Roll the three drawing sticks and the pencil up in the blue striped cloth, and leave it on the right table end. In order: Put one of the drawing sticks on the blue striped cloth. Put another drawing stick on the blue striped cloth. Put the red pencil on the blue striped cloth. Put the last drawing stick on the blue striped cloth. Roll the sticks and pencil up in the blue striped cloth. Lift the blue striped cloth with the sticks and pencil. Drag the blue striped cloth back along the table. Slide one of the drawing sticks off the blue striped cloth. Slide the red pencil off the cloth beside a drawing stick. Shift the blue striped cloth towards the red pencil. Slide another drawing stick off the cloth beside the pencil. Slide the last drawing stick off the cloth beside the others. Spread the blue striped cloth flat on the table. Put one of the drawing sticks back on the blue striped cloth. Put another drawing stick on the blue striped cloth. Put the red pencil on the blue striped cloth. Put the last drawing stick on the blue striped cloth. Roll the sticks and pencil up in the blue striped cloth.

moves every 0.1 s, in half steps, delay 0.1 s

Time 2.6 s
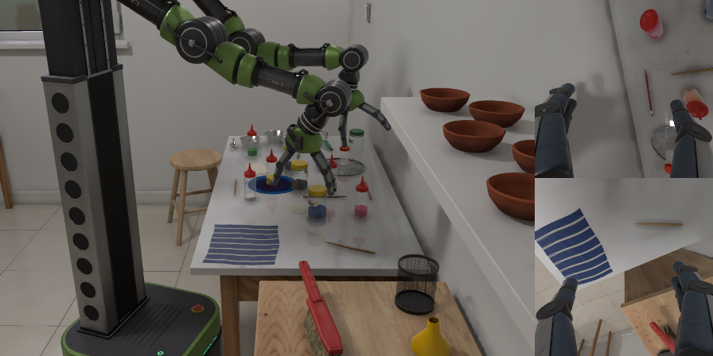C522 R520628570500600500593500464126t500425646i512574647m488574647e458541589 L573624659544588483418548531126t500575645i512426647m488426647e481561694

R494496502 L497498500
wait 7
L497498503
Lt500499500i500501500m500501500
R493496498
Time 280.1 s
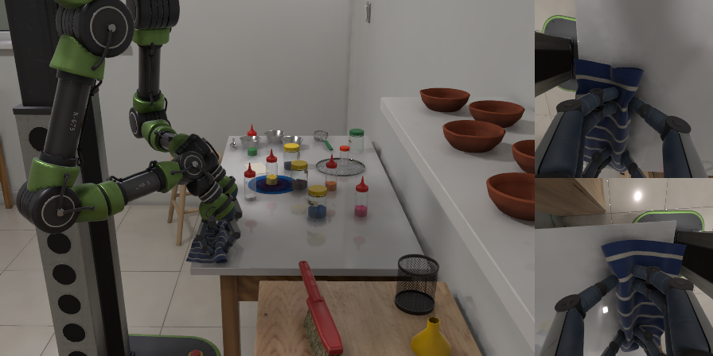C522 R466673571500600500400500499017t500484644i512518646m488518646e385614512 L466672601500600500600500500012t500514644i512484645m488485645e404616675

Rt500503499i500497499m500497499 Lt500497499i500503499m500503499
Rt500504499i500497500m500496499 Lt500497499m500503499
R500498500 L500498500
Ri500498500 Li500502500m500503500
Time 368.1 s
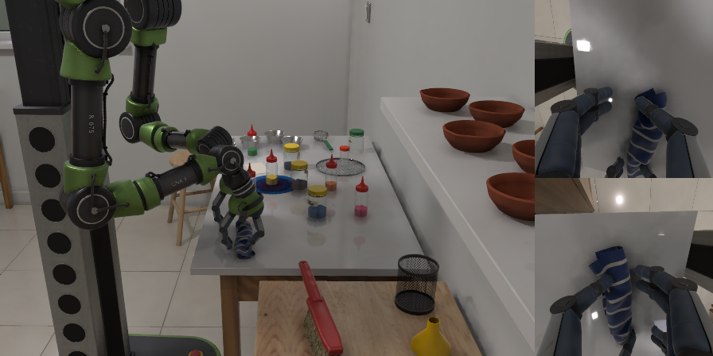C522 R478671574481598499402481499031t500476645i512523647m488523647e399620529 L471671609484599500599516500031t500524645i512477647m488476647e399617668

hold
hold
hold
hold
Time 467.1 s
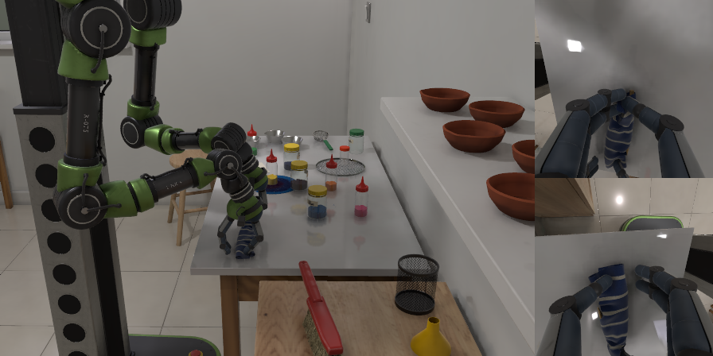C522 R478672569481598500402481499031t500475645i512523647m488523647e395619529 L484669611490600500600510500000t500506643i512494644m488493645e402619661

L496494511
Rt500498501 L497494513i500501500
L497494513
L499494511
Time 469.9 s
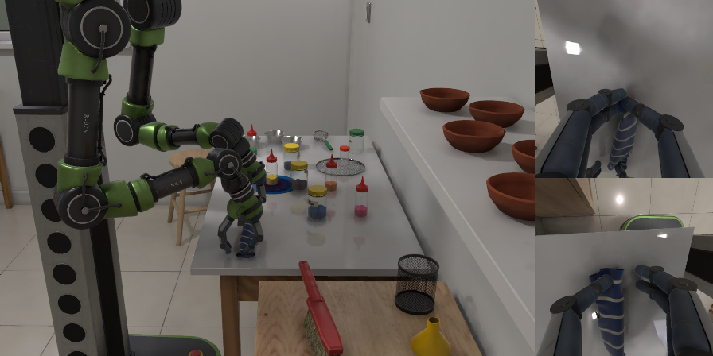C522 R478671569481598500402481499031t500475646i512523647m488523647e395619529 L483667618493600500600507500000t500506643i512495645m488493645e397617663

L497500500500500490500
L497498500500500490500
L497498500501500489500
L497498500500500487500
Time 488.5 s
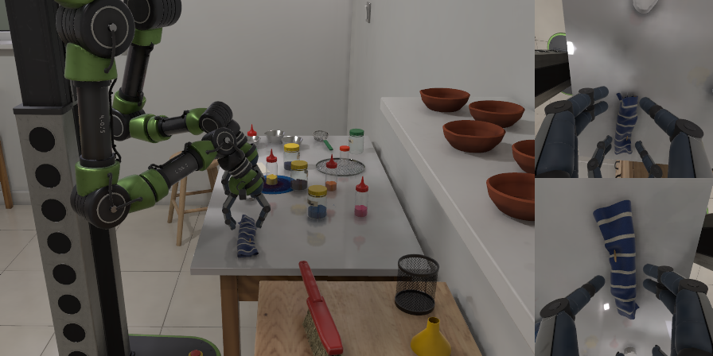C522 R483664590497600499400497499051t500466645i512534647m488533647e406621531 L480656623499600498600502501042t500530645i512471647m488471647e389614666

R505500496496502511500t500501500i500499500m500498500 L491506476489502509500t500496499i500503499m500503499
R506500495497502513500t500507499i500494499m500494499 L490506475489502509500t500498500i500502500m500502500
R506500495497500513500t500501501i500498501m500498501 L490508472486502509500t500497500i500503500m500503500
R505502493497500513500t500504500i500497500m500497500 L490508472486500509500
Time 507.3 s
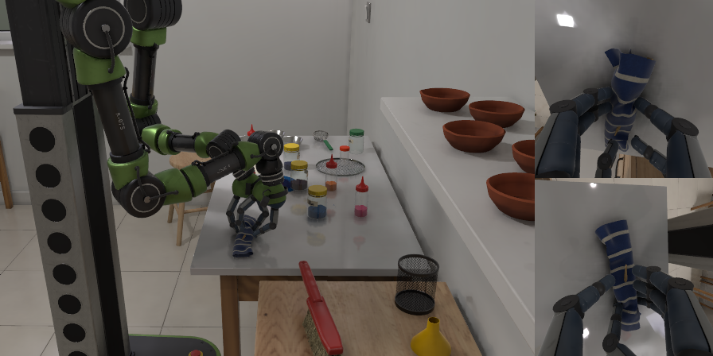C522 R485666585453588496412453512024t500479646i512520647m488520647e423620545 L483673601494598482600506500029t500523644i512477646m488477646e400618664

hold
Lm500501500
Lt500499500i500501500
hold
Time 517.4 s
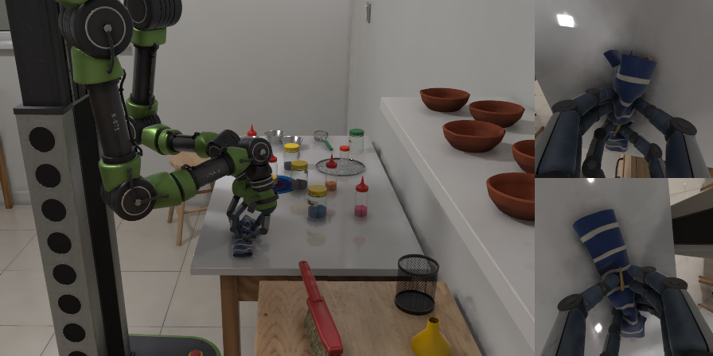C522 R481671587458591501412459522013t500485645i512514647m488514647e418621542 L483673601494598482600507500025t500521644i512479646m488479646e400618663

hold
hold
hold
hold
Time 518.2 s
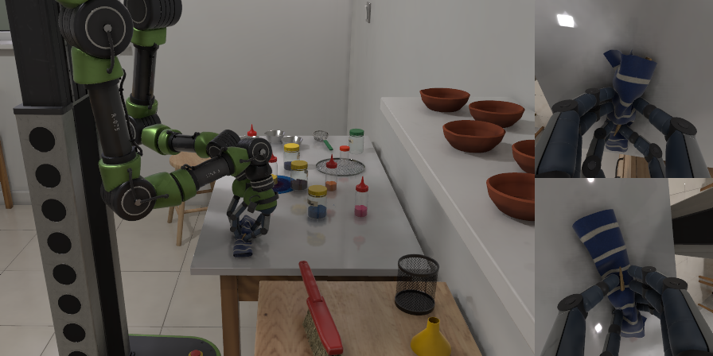C522 R481671587458591501412459522013t500485645i512514647m488514647e418621542 L483673601494598482600507500025t500521644i512479646m488479646e400618663

hold
hold
hold
hold
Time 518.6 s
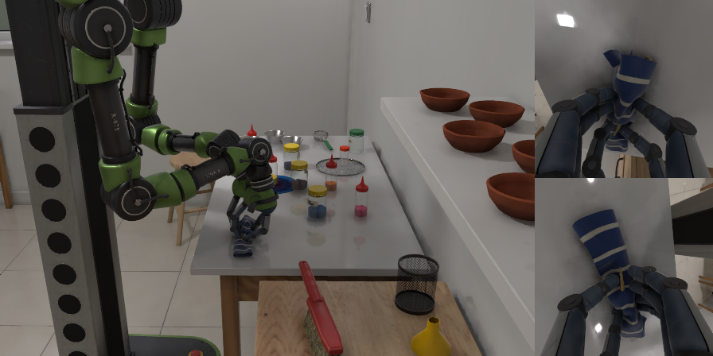C522 R481671587458591501412459522013t500485645i512514647m488514647e418621542 L483673601494598482600507500025t500521644i512479646m488479646e400618663

hold
hold
hold
hold
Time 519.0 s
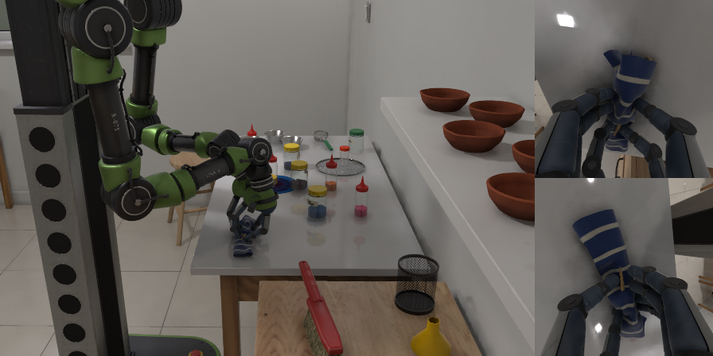C522 R481671587458591501412459522013t500485645i512514647m488514647e418621542 L483673601494598482600507500025t500521644i512479646m488479646e400618663

hold
hold
hold
hold
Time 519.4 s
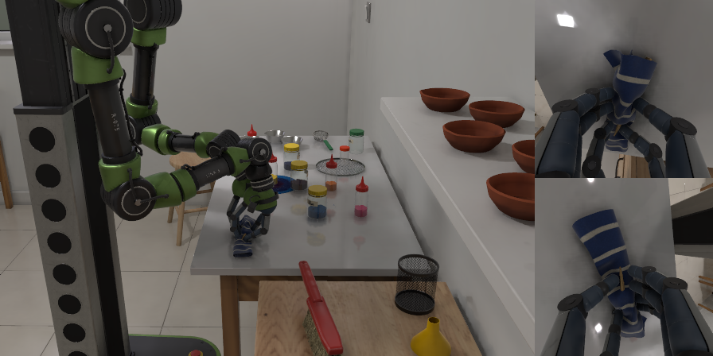C522 R481671587458591501412459522013t500485645i512514647m488514647e418621542 L483673601494598482600507500025t500521644i512479646m488479646e400618663

hold
hold
hold
hold
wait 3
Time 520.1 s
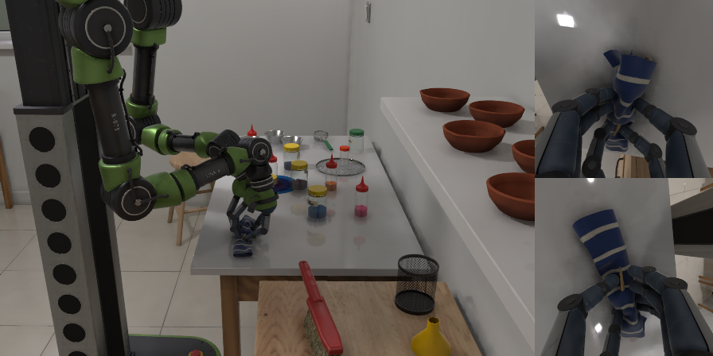C522 R481671587458591501412459522013t500485645i512514647m488514647e418621542 L483673601494598482600507500025t500521644i512479646m488479646e400618663

hold
hold
hold
hold
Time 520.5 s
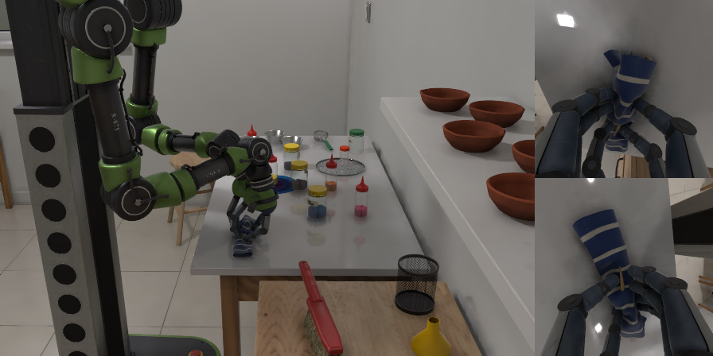C522 R481671587458591501412459522013t500485645i512514647m488514647e418621542 L483673601494598482600507500025t500521644i512479646m488479646e400618663

hold
hold
hold
hold
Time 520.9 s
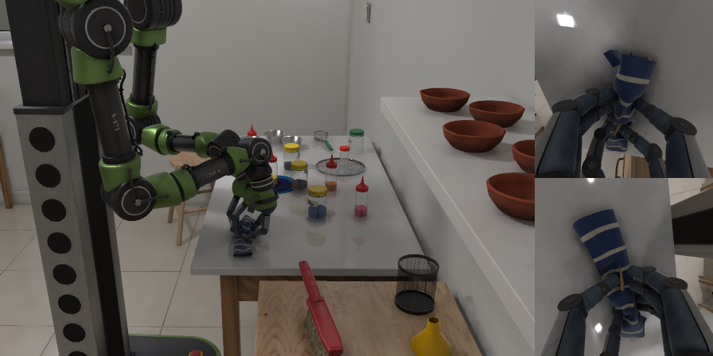C522 R481671587458591501412459522013t500485645i512514647m488514647e418621542 L483673601494598482600507500025t500521644i512479646m488479646e400618663

hold
hold
R499500498t500502501i500498500m500498500
R502500499t500502500i500497499m500497499
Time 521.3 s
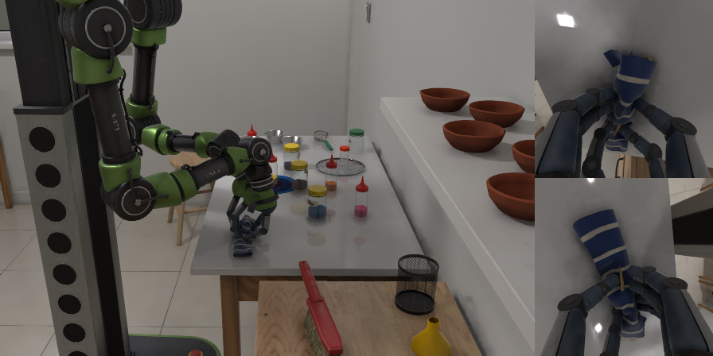C522 R481671587458591501412459522013t500485645i512514647m488514647e418621542 L483673601494598482600507500024t500521644i512479646m488479646e400618663

Rt500505498i500495498m500494498
R502500499t500508496i500492497m500492497
Rt500507497
Ri500496499
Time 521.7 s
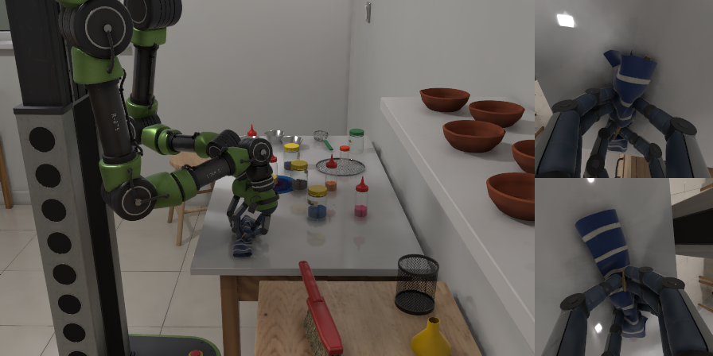C522 R481671587458591501412459522002t500490643i512509645m488509645e418621542 L483673601494598482600507500024t500521644i512479646m488479646e400618663

R500502500
hold
hold
R499500498
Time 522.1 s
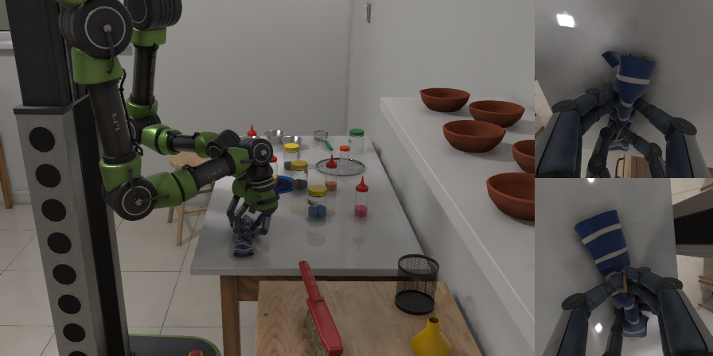C522 R482671587458591501412459522000t500493642i512507645m488508645e419621542 L483673601494598482600506500024t500521644i512479646m488479646e400618663

Ri500498500m500496499
hold
hold
Rt500502500m500496499
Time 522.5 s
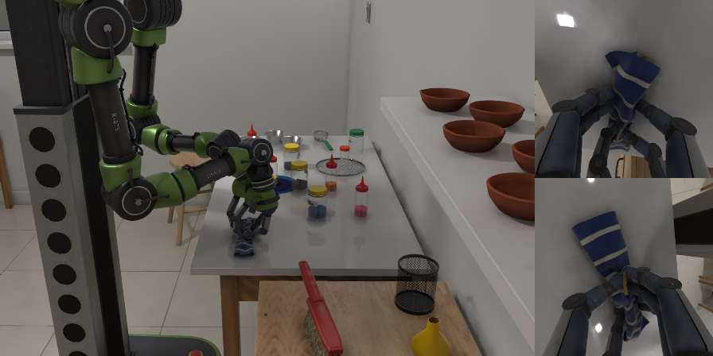C522 R482671587458591501412459522000t500493642i512507645m488508645e419621542 L483673601494598482600506500024t500521644i512479646m488479646e400618663

Ri500498499
hold
Ri500497499m500495499
Rt500502499m500495498
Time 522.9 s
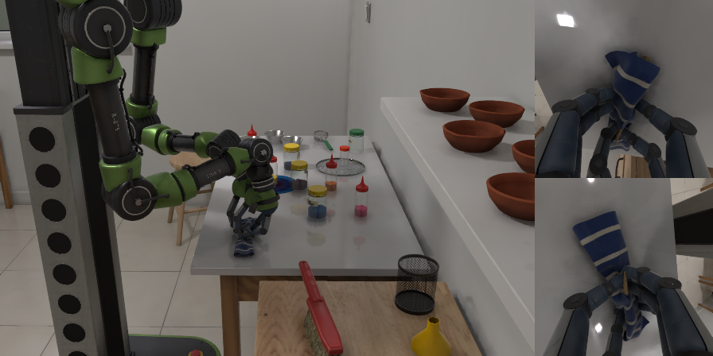C522 R482671587458591501412459522000t500494643i512506645m488508646e419621542 L483673601494598482600506500024t500521644i512479646m488479646e400618663

hold
Ri500497499
hold
hold
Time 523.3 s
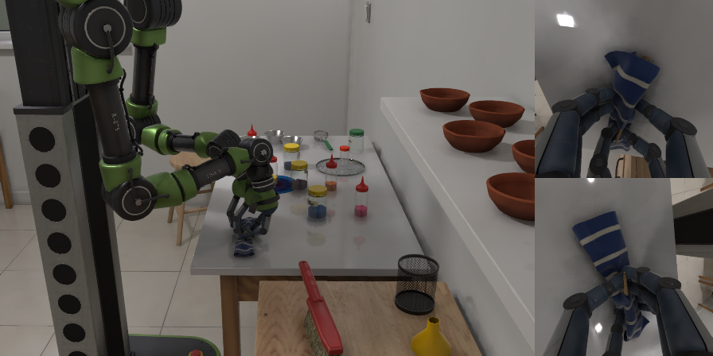C522 R482671587458591501412459522000t500493643i512506645m488507646e419621542 L483673601494598482600506500024t500521644i512479646m488479646e400618663

hold
hold
hold
hold
hold
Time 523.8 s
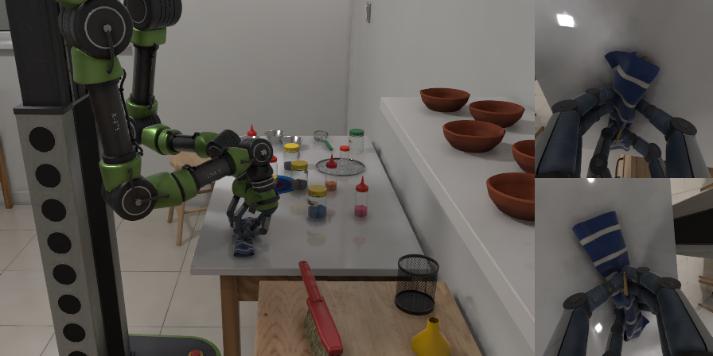C522 R482671587458591501412459522000t500493643i512506645m488507646e419621542 L483673601494598482600506500024t500521644i512479646m488479646e400618663

hold
hold
hold
hold
hold
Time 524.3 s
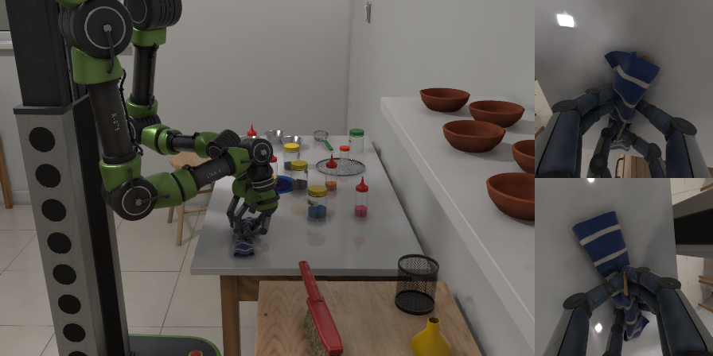C522 R482671587458591501412459522000t500493643i512506645m488507646e419621542 L483673601494598482600506500024t500521644i512479646m488479646e400618663

hold
hold
hold
hold
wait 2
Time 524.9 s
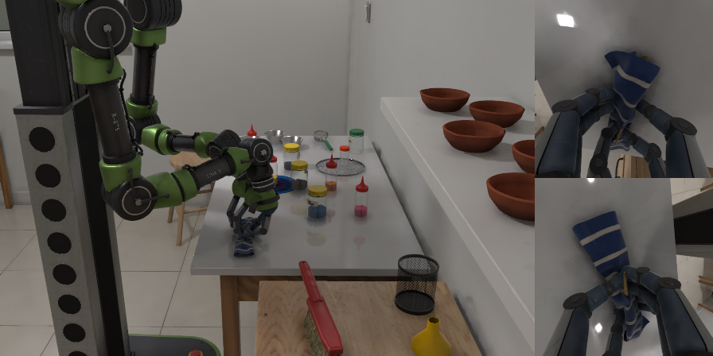C522 R482671587458591501412459522000t500493643i512506645m488507646e419621542 L483673601494598482600506500024t500521644i512479646m488479646e400618663

hold
hold
hold
hold
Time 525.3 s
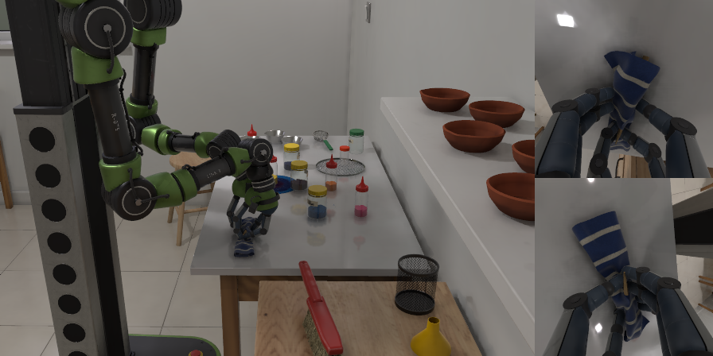C522 R482671587458591501412459522000t500493643i512506645m488507646e419621542 L483673601494598482600506500024t500521644i512479646m488479646e400618663

hold
hold
hold
hold
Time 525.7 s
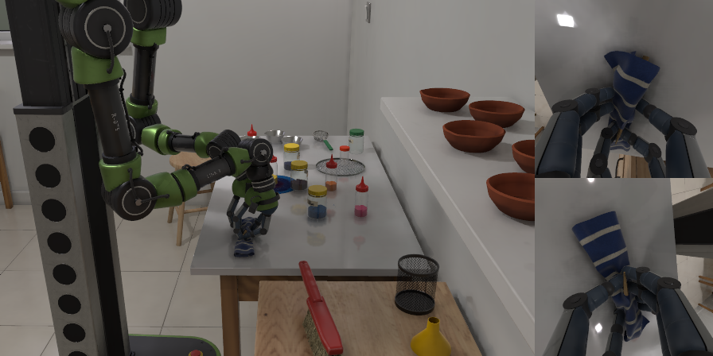C522 R482671587458591501412459522000t500493642i512506645m488507645e419621542 L483673601494598482600506500024t500521644i512479646m488479646e400618663

hold
hold
hold
hold
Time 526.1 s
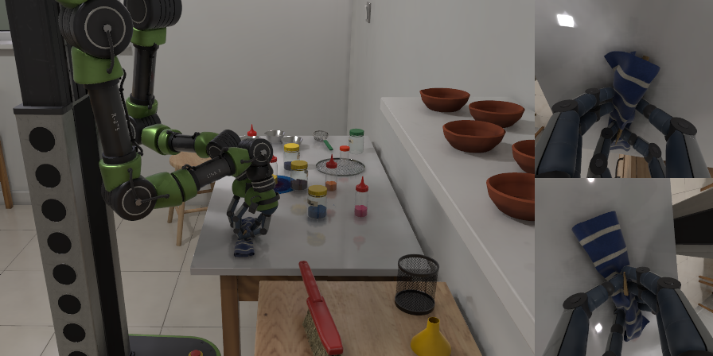C522 R482671587458591501412459522000t500493642i512506645m488507645e419621542 L483673601494598482600506500024t500521644i512479646m488479646e400618663

hold
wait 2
R499500498t500502500i500498499m500496499
R499496498t500501500
R499492498
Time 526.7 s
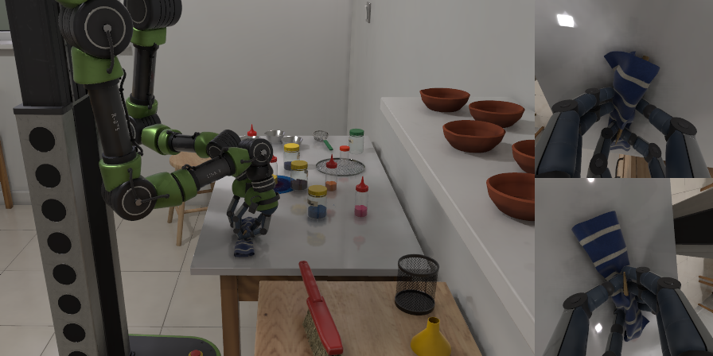C522 R482671587458591501412459522000t500493643i512506645m488507646e419621542 L483673601494598482600506500024t500521644i512479646m488479646e400618663

R499490498i500499500m500497499
R497490500t500500501m500498499
R497490500t500499501i500501501m500499500
R497490500
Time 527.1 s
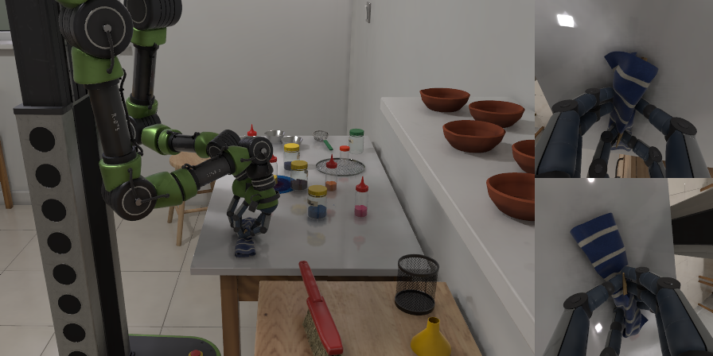C522 R482670586458591501412459522000t500493643i512505645m488506646e419621542 L483673601494598482600507500024t500521644i512479646m488479646e400618663

Rt500499501
Rt500498501
Ri500501501
Rm500500501
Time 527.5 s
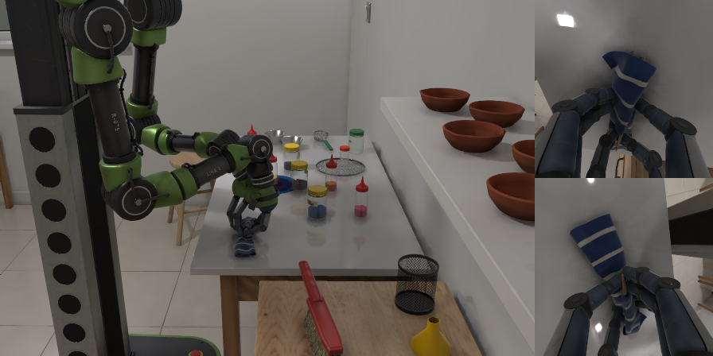C522 R481669586458591501412459522000t500492645i512506646m488506646e419621542 L483673601494598482600507500024t500521644i512479646m488479646e400618663

hold
hold
hold
Rm500501500
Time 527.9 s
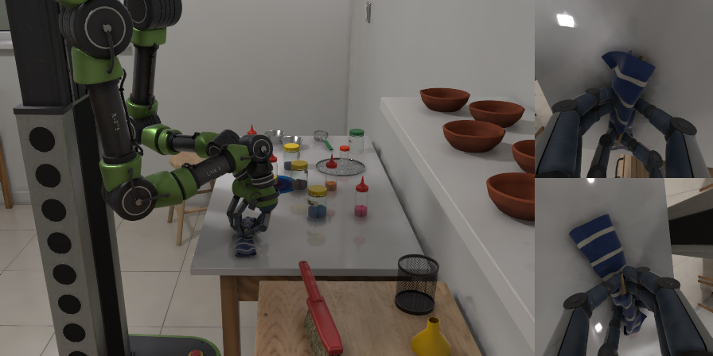C522 R481669586458591501412459522000t500491645i512507647m488506647e419621542 L483673601494598482600507500024t500521644i512479646m488479646e400618663

Rt500498501i500502500m500502500
Rt500497501i500504500m500504500
Ri500504500m500505500
Rt500498500
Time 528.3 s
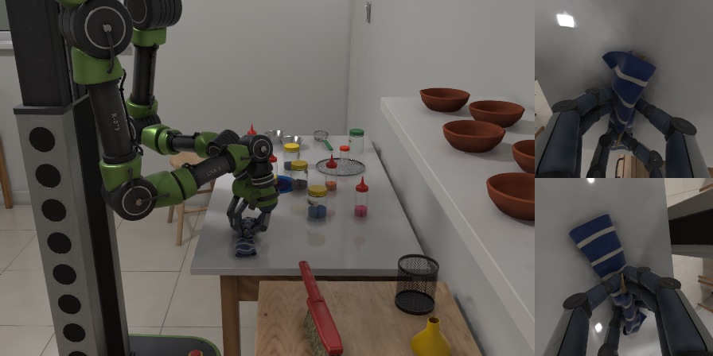C522 R481669586458591501412459522002t500489645i512508646m488508647e419621542 L483673601494598482600507500024t500521644i512479646m488479646e400618663

Rm500502500
Rt500497500i500503500m500503500
Ri500503500
hold
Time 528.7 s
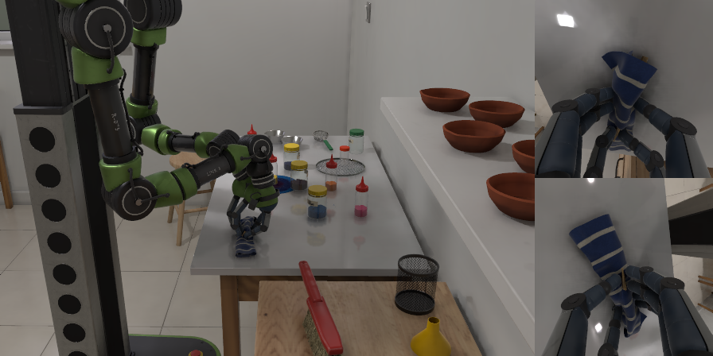C522 R481669586458591501412459522008t500487646i512511647m488512647e419621542 L483673601494598482600507500024t500521644i512479646m488479646e400618663

hold
hold
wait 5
Rt500506500i500495500m500495500
hold
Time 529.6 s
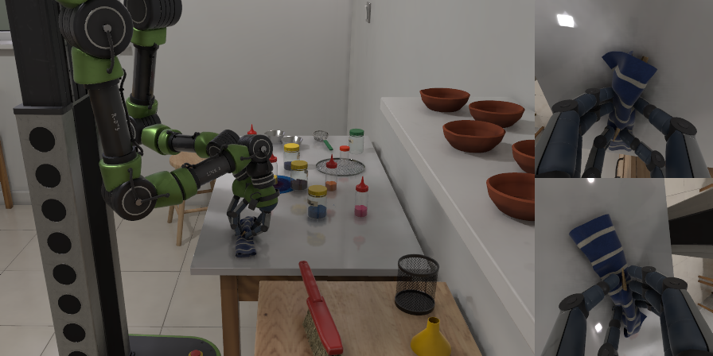C522 R481669586458591501412459522012t500485646i512514647m488514647e419621542 L483673601494598482600506500024t500521644i512479646m488479646e400618663

Rt500506500i500495500m500494500
Rt500506500i500495500m500494500
Rt500501500i500495500m500499500
Rt500503498i500498499m500497498
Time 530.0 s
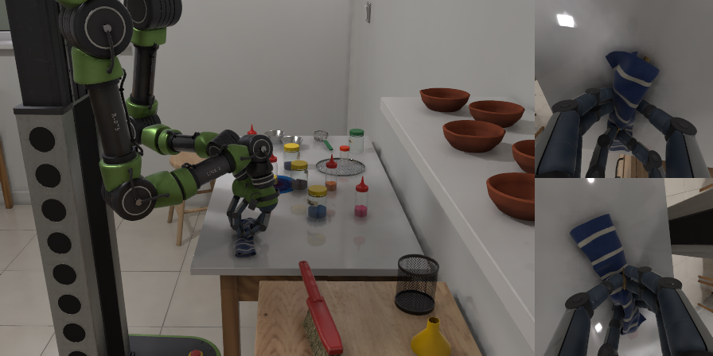C522 R481669586458591501412459522002t500491647i512509647m488509648e419621542 L483673601494598482600506500024t500521644i512479646m488479646e400618663

Rt500508497i500495498m500493497
Rt500509496i500495497m500492497
hold
Rt500508497
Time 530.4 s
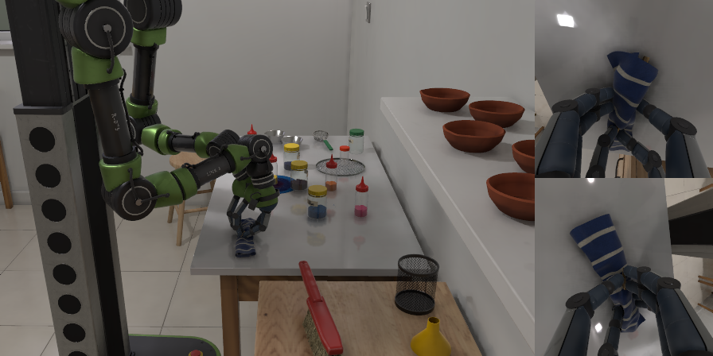C522 R481669586458591501412459522000t500492646i512508647m488509647e419621542 L483673601494598482600507500024t500521644i512479646m488479646e400618663

hold
hold
hold
hold
hold
